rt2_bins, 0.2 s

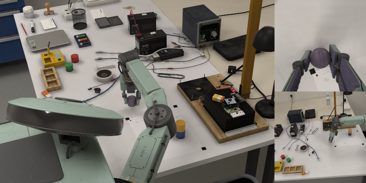R 505 678 60, 8 25 -96, 95 -31 0, 38. Camera 70 -756 1174, 25 77 -58, 94 -33 -4

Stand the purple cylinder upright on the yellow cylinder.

0 132 120 145 128 128 128 255
